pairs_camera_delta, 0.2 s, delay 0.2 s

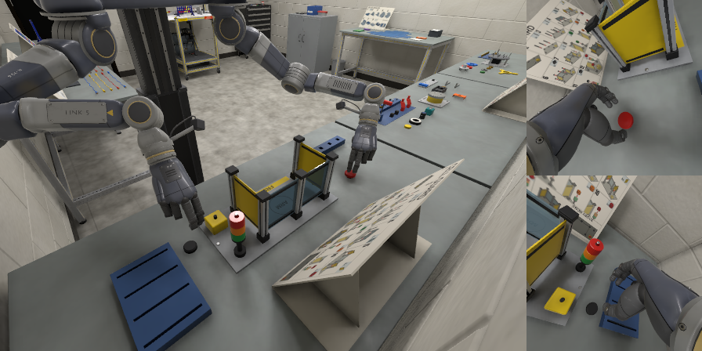R -171 90 569, 0 78 62, 57 51 -64, 46, tips 14 16 124, 24 77 125, 6 77 125, -10 40 64, -22 39 59. L 318 -42 865, 0 78 63, 34 -59 73, 56, tips 15 -12 125, 24 -82 126, 6 -82 125, -10 -40 66, -22 -39 60. Base. Camera 568, 0 -78 -63

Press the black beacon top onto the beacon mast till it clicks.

R: position x=-25 y=+51 z=+45 rotation rx=+0.1 ry=-3.8 rz=-2.9 grip=+1 thumb thumb_x=+0 thumb_y=+0 thumb_z=+0 index index_x=+0 index_y=+1 index_z=+0 middle middle_x=+0 middle_y=+0 middle_z=+0 ring ring_x=+0 ring_y=+0 ring_z=+2 little little_x=+0 little_y=+0 little_z=+0 | L: position x=+1 y=+0 z=+0 grip=+1 thumb thumb_x=+0 thumb_y=+0 thumb_z=+0 index index_x=+0 index_y=+0 index_z=-1 middle middle_x=+0 middle_y=+0 middle_z=+0 ring ring_x=+0 ring_y=+0 ring_z=+0 little little_x=+0 little_y=+0 little_z=+0 | base forward=+0 left=+0 turn_left=+0.0
